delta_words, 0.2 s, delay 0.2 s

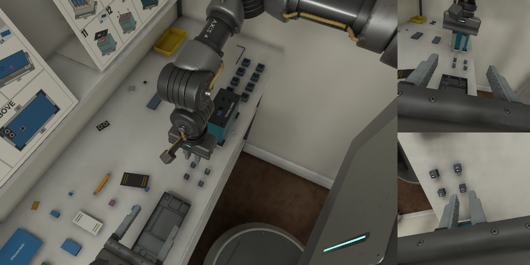R -1 679 326, 1 100 0, -89 1 45, 18. L -80 602 137, 45 14 88, 89 0 -46, 84. Base. Camera 1585, 2 86 51, 100 -2 0

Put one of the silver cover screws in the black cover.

R down 21 near 2 tipaway 0 L away 1 B500500500
